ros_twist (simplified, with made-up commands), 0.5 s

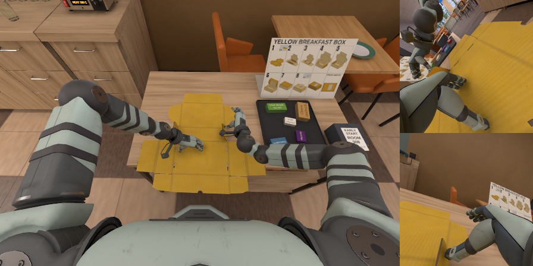R 574 -143 819, 56 35 -75, 81 -42 40, 81, tips 13 -6 103, 18 89 104, 3 90 106, -10 90 102. L 438 43 753, 1 -3 -100, -9 100 -3, 81, tips 13 11 102, 18 -89 104, 3 -92 105, -11 -90 102. Base. Head 0 60. Camera 118 0 1467, 50 0 -87, 0 -100 0

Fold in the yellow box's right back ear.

right_twist: {linear: {x: 0.006, y: 0.074, z: -0.069}, angular: {x: -0.06, y: 0.02, z: -0.02}}
right_gripper: {position: 0.081}
right_thumb: {thumb_x: 0.003, thumb_y: 0.000, thumb_z: 0.000}
right_index: {index_x: 0.000, index_y: 0.000, index_z: 0.000}
right_middle: {middle_x: 0.000, middle_y: 0.000, middle_z: 0.000}
right_ring: {ring_x: 0.000, ring_y: 0.000, ring_z: 0.000}
left_twist: {linear: {x: 0.000, y: 0.001, z: 0.000}, angular: {x: 0.00, y: 0.00, z: 0.00}}
left_gripper: {position: 0.073}
left_thumb: {thumb_x: 0.002, thumb_y: -0.003, thumb_z: 0.000}
left_index: {index_x: 0.000, index_y: 0.000, index_z: 0.000}
left_middle: {middle_x: 0.002, middle_y: 0.005, middle_z: 0.001}
left_ring: {ring_x: 0.000, ring_y: 0.000, ring_z: 0.000}
cmd_vel: {linear: {x: 0.000, y: 0.000}, angular: {z: 0.000}}
head: {pan: 0.00, tilt: 0.00}
